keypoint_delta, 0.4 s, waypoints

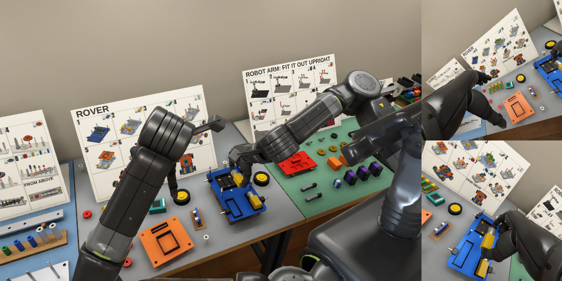R 81 624 587, -10 99 -4, -41 0 91, 36, tips 15 12 124, 15 81 125, 6 45 63, -10 42 56, -22 42 51. L -104 480 452, 0 100 0, 48 0 -88, 96, tips 15 12 123, 21 -106 124, 4 -106 125, -13 -107 122, -28 -104 102. Base. Camera 758, 0 64 77, 100 0 0

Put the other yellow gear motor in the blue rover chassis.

R492519450494500513508500488t501520497i502479496m500500500r500500500l501499500 L500500499500500501500499501 B500500500
